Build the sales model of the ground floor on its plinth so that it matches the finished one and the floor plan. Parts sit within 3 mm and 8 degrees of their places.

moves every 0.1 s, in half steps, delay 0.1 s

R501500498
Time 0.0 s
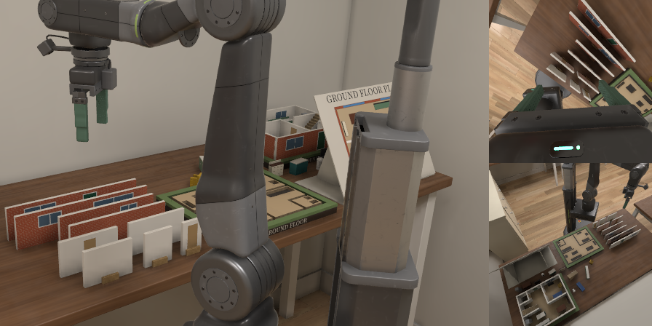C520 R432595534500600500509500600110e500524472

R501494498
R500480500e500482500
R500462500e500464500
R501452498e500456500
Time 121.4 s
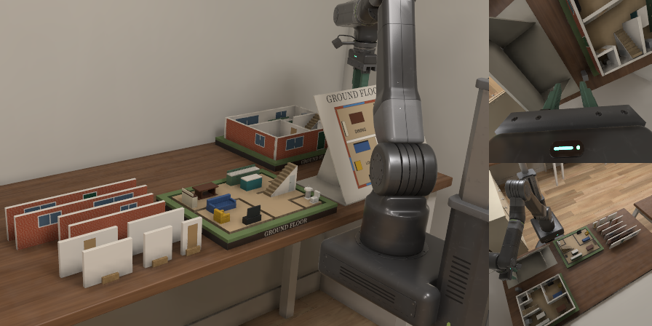C520 R596614708500600499471501596036e589525621

R524604544502482499500
R517598534502484499500
R515584528503488500500
R511558519503492500500
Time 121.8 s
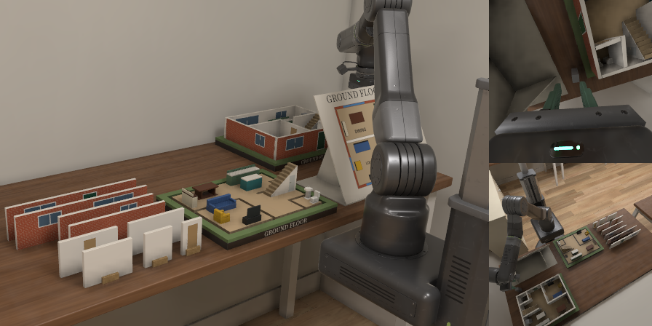C520 R602635719500600499457500590036e590536636

R507536510
R501516502502498499500
hold
hold
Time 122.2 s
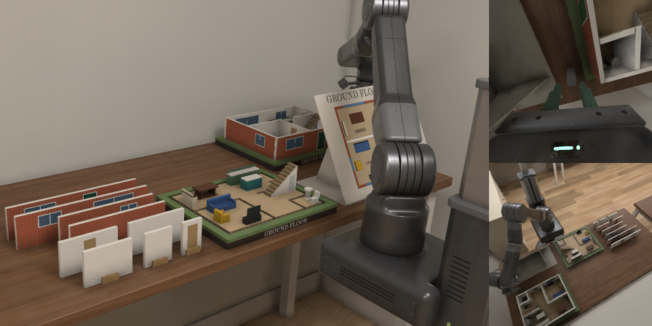C520 R604644722500600500454500589036e591541641

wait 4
R499496496
hold
hold
hold
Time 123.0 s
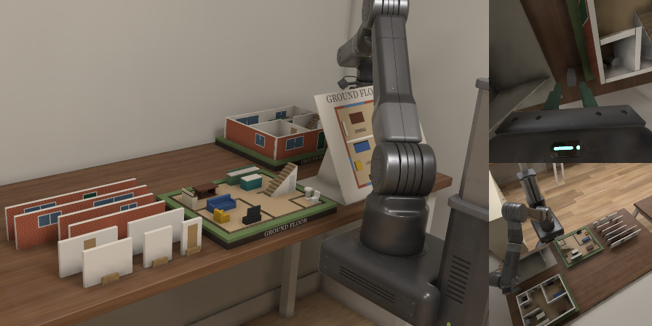C520 R603644722500600501453499589036e591540641

R497514500
R494530499
R496546498500502500500
R498548497500504500500
R498540497
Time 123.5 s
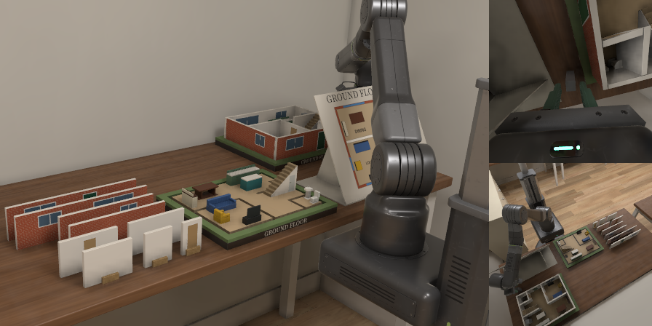C520 R603650722500600501454499589036e590543643

R499526498
R499510498
hold
hold
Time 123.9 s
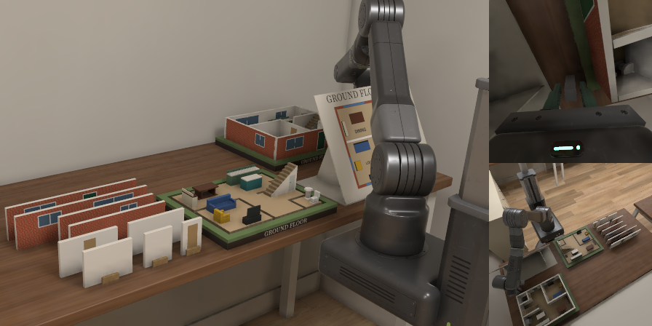C520 R602656722500600500455500589036e590545646

R499498498500500500477
R500500500
R500502500
hold
hold
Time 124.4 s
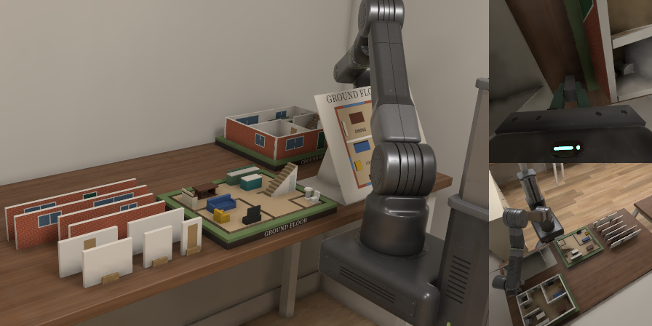C520 R602657722500600500455500589020e590546646

hold
hold
R500500497500500500490
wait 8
R497480495500502500500
R489456491500504500500
R468434476502512499500
R446424460500522500500
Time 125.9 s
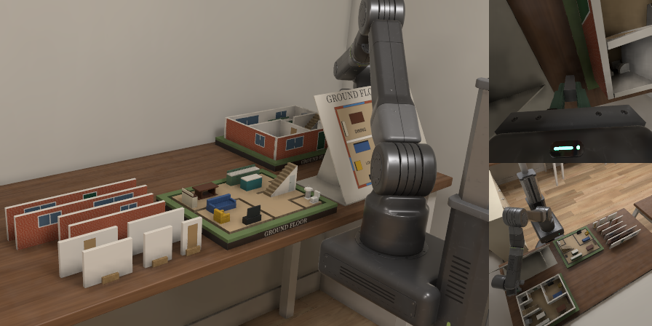C520 R601653722500600500456500590019e590544644

R432416450500528500500
R432414446500532500500
R431418441500532500500
R429426438498532501500
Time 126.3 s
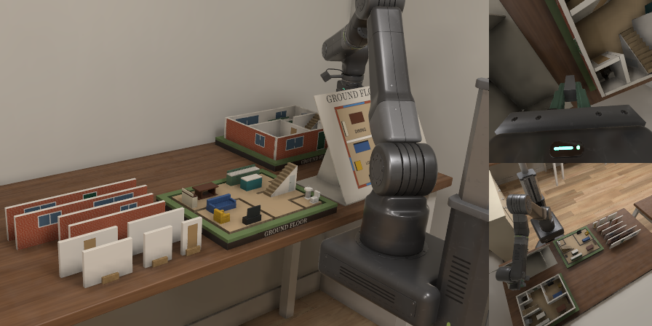C520 R587634711500600501478499597019e583529627

R428450434498532501500
R428474426498536501500
R422490418500538500500
R416494410500542500500
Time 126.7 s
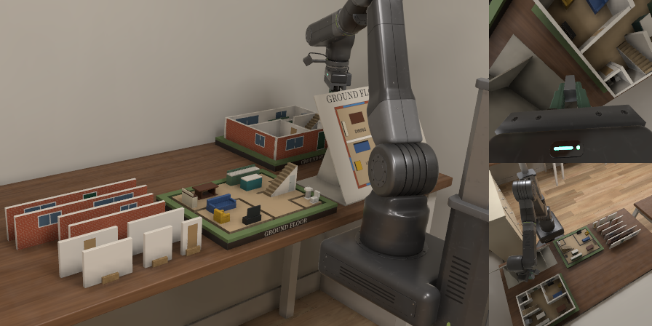C520 R573625699500600501499499600019e580524616

R415498408500542503500
R422500408500542503500
R429500404498544501500
R431498397498544501500
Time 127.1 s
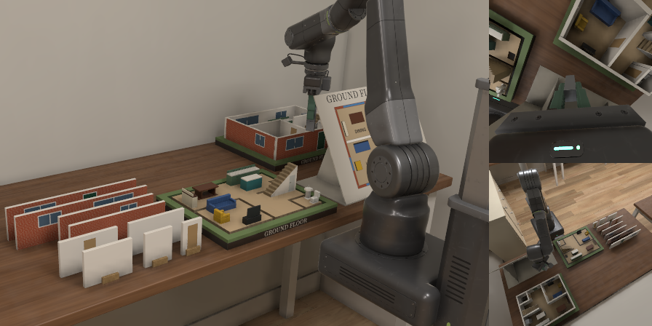C520 R555625680500600501530499595019e576518603

R433496396500542500500
R435500399500540500500
R444516412498536501500
R456538425500532503500
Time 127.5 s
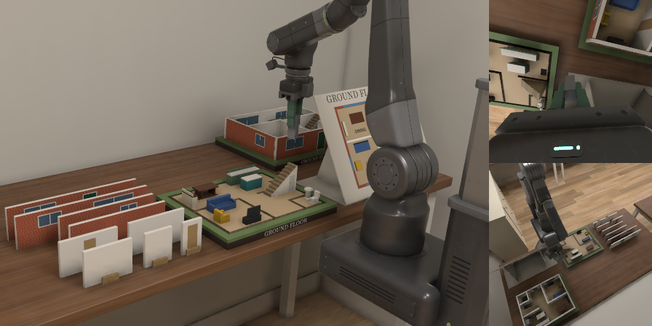C520 R541625658501600501558498581019e576514589

R466566438500526503500
R472584444498522501500
R480582458498516501500
R487564472500510500500
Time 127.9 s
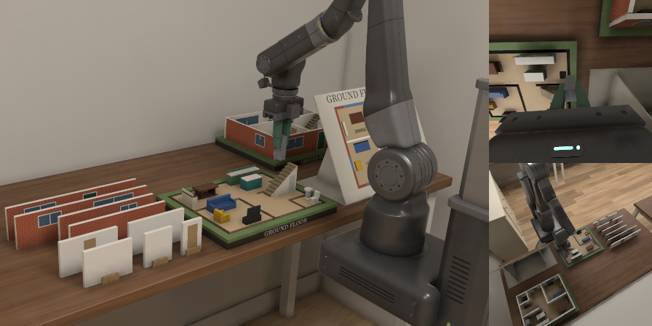C520 R533637644500600501574499568019e570515588

R497540485500506500500
R500522493
R500512497
R499508498
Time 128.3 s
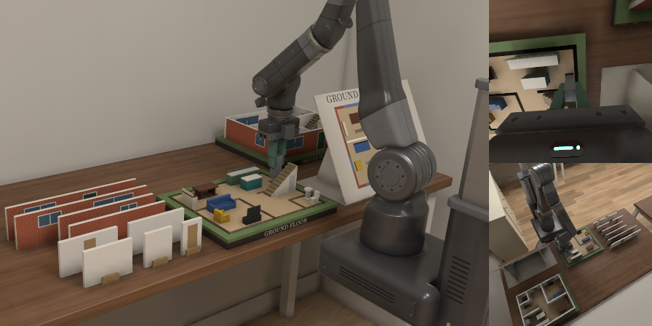C520 R531648640500600501577499564019e564517591

hold
R500500500
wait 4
R503500500
hold
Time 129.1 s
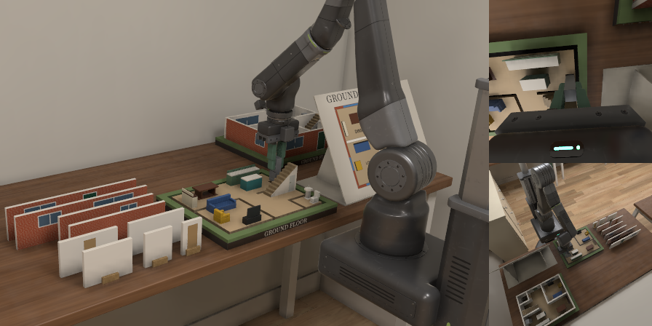C520 R531649640500600500577499564019e563518592

hold
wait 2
R499498498
R497500500
R498504501
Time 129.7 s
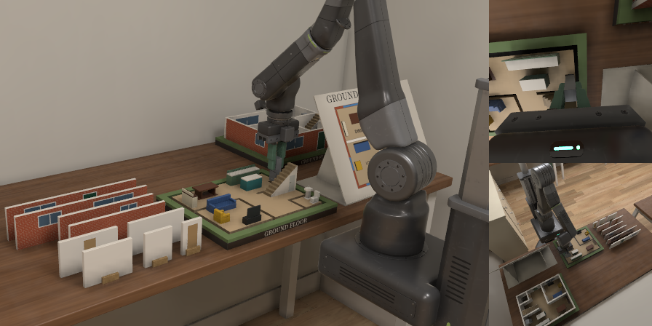C520 R531649640500600500577499564019e563518592

R500508500
R502508499
R502510496
R499510498
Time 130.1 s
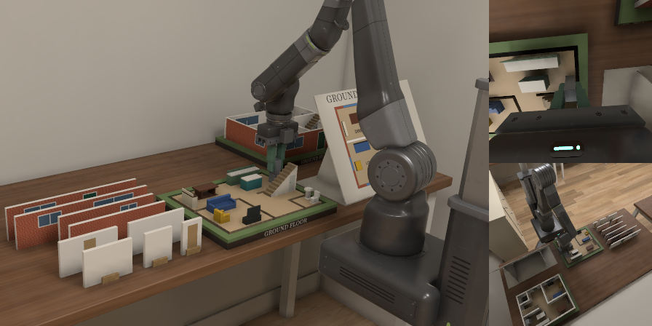C520 R530651640500600500577499564019e562519593

R499508498
hold
R500500500501500502500
hold
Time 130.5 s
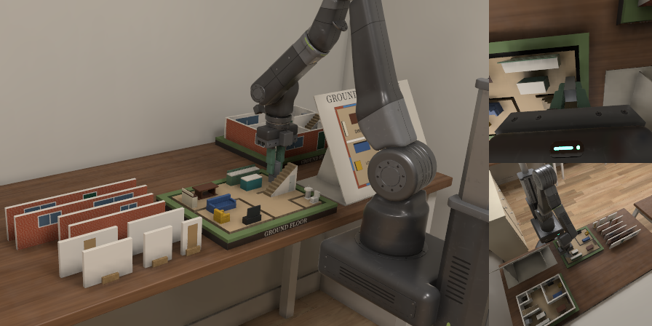C520 R530652640501600500577499564019e561519594

hold
R500500500500500500515
R500498500500500500509
hold
R500498500501500502500
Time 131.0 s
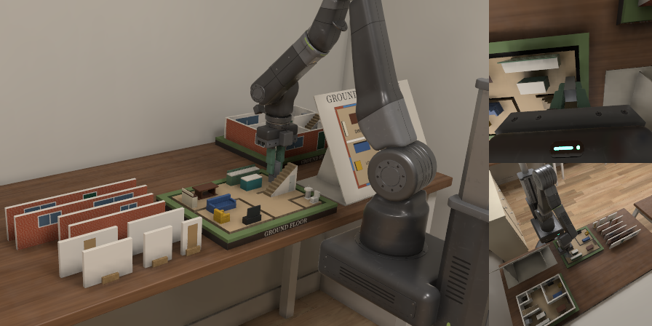C520 R530652640501600500577499564019e561519594

hold
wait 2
R502500499
hold
hold
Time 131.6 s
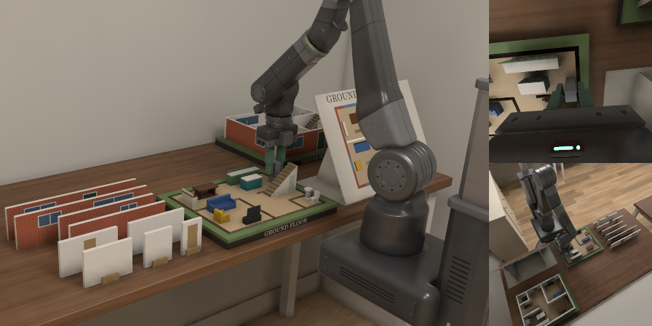C520 R530652640500600501577500564028e561519594

hold
R500476497
R500454497
R497434495
R490430493500496500500
